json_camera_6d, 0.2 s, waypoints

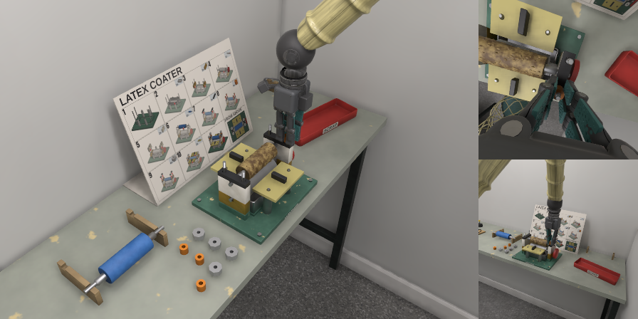R 125 -64 1085, 0 77 64, 60 -51 62, 15. Base. Camera 792, 0 -77 -63
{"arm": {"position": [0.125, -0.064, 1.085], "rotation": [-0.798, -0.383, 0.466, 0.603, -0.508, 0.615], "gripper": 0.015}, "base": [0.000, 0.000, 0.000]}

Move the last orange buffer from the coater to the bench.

{"arm": {"position": [0.125, -0.080, 1.072], "rotation": [-0.797, -0.383, 0.466, 0.603, -0.507, 0.615], "gripper": 0.000}, "base": [0.000, 0.000, 0.000]}
